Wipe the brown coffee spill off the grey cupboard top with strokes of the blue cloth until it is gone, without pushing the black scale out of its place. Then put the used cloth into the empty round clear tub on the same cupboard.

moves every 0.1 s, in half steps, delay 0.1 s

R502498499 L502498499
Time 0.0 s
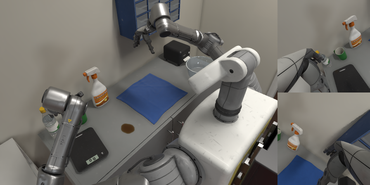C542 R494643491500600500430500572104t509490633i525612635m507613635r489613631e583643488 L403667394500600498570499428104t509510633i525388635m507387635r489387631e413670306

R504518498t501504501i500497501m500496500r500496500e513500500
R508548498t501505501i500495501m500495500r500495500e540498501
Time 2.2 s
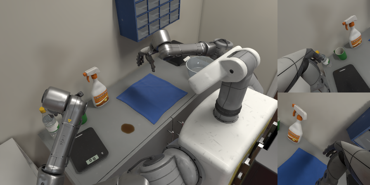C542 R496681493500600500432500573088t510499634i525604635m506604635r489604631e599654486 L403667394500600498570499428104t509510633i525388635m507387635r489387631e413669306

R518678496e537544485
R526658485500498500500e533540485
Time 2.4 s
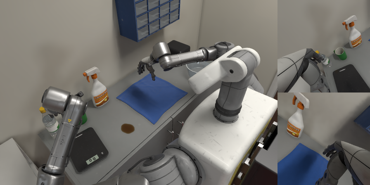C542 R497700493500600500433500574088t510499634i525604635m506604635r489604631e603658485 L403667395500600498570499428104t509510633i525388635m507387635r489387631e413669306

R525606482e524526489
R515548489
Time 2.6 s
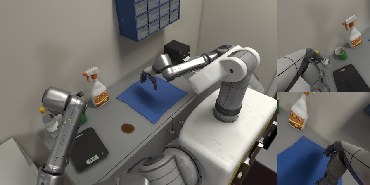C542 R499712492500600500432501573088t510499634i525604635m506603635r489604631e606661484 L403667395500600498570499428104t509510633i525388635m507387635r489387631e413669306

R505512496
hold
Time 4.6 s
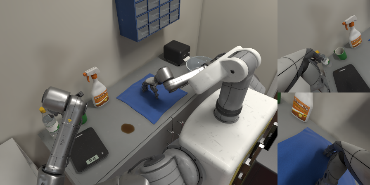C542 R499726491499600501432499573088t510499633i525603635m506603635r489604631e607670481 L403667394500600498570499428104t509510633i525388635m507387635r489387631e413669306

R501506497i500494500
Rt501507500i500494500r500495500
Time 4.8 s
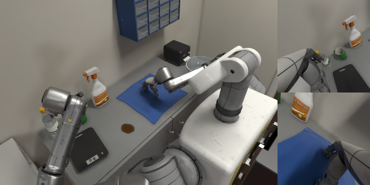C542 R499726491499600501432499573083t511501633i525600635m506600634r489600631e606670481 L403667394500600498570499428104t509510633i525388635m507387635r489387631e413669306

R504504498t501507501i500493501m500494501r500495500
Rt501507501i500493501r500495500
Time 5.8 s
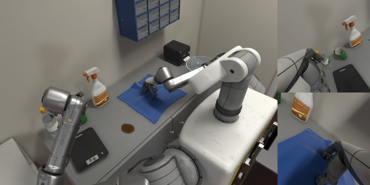C542 R499726491499600500432499573064t512509634i525591636m506588635r489585631e606669481 L403667394500600498570499428104t509510633i525388635m507387635r489387631e413669306

R504506498m500495500r500495500
Rt501505500i500495500m500495500r500495500
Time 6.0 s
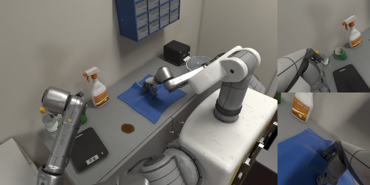C542 R499726491499600500432499573060t512511634i525589635m506586635r489582631e606669481 L403667394500600498570499428104t509510633i525388635m507387635r489387631e413669306

R504504498t501505500i500495500m500495500r500495500
Rt501505500i500495500m500495500r500495500
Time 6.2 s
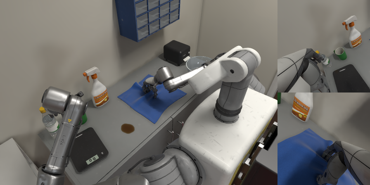C542 R499726491499600500432499573057t512512634i525587635m506584635r489579631e607669481 L403667394500600498570499428104t509510633i525388635m507387635r489387631e413669306

Rt501505500i500495500m500496500r500495500
R502506499t501505500i500495500m500496500r500495500
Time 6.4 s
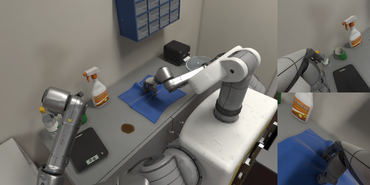C542 R499726491499600500432500573051t513515634i525584635m506580635r489575631e607669481 L403667394500600498570499428104t509510633i525388635m507387635r489387631e413669306

Rt501505500i500495500m500496500r500495500
R504504498t501505500i500495500m500496500r500495500
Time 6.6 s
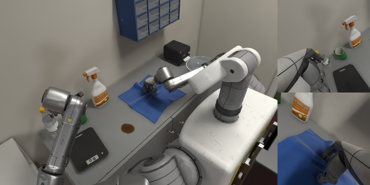C542 R499726491499600500432499573047t513517634i525582635m506578635r489572631e606669481 L403667394500600498570499428104t509510633i525388635m507387635r489387631e413669306

Rt501505500i500495500m500496500r500495500
Rt501505500i500495500m500496500r500495500
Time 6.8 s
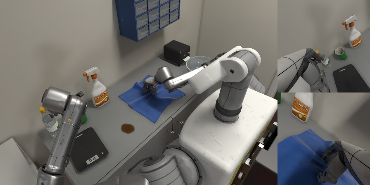C542 R499726491499600500432500573042t513519634i525579635m506576635r489569631e607669481 L403667394500600498570499428104t509510633i525388635m507387635r489387631e413669306

Rt501505500i500495500m500496500r500495500
R502506499t501505500i500495500m500496500r500495500
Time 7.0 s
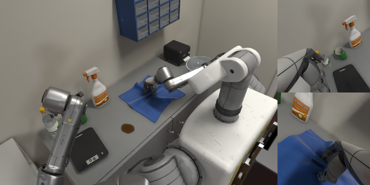C542 R499726491499600500432500573038t514521634i525576635m506573635r489566631e607669481 L403667394500600498570499428104t509510633i525388635m507387635r489387631e413669306

Rt501505500i500495500m500496500r500495500
Rt501505500i500495500m500496501r500494500
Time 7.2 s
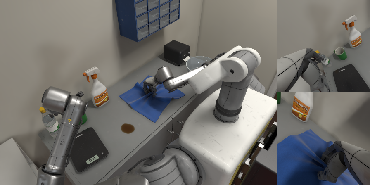C542 R499726491499600500432500573033t514523634i525574636m506571635r489563632e606669481 L403667394500600498570499428104t509510633i525388635m507387635r489387631e413669306

R504504498t501506500i500495500m500496501r500494500
Rt501506500i500495500m500496500r500494500
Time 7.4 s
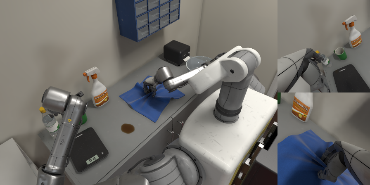C542 R499726491499600500432500573028t514525634i525571636m506568635r489560632e606669481 L403667394500600498570499428104t509510633i525388635m507387635r489387631e413669306

Rt501506500i500494500m500495500r500494500
Rt501506500i500494500m500495500r500494500
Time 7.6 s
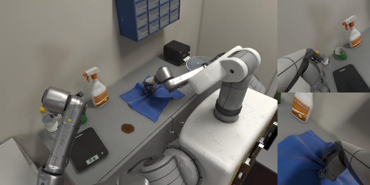C542 R499726491500600500432500573022t515528634i525568636m506566635r489556632e606669481 L403667394500600498570499428104t509510633i525388635m507387635r489387631e413669306

Rt501506500i500494500m500495500r500495499
Rt501506500i500494500m500495500
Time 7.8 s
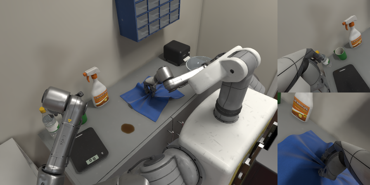C542 R499726491500600500432500573016t515531634i525564636m506562635r489553632e606669481 L403667394500600498570499428104t509510633i525388635m507387635r489387631e413669306

Rt501506500i500494500m500495500
Rt501507500i500494500m500495500
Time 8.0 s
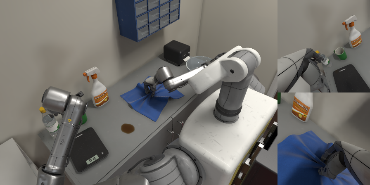C542 R499726491500600500432500573011t516533635i525561636m506560636r489552631e606669481 L403667394500600498570499428104t509510633i525388635m507387635r489387631e413669306

R498506492t501508500i500493500m500495500
R481506474t501504499i500493499m500494499
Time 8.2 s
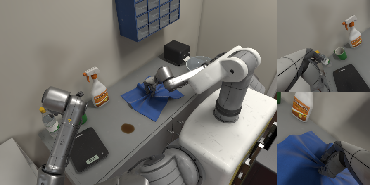C542 R499726491500600500432500573008t516534636i525558636m507558636r489552631e606669481 L403666394500600498570499428104t509510633i525388635m507387635r489387631e413669306

R459506451i500493498m500493499
R442506432t501509498i499496499m500498499
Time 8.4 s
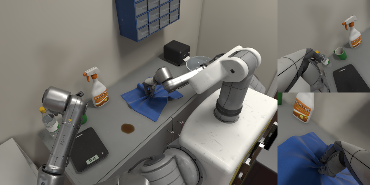C542 R496726487500600500432500573007t515532636i525555636m507556636r489552631e602672481 L403666394500600498570499428104t509510633i525388635m507387635r489387631e413669306

R432506421499500498500t503524493i497491496m499495497
R428506417496500495500t505537487i496484493m499492495
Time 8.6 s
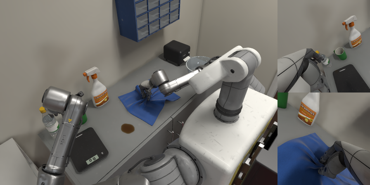C542 R489726479500600500432500573006t516533635i525555636m507557636r489552631e594676480 L403667394500600498570499428104t509510633i525388635m507387635r489387631e413669306

R426504418489500492500t506543481i495479490m499489494
R427504420489500490500t505541482
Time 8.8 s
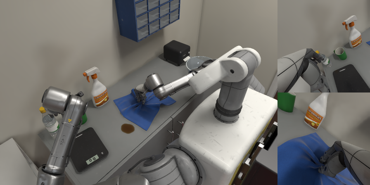C542 R481726471503600497432504573003t516535635i529553635m506557636r489552631e583679478 L403667394500600498570499428104t509510633i525388635m507387635r489387631e413669306

R427504420489498490500t506542481i491482491m499488494
R429504419489498492500t505541481i493480490
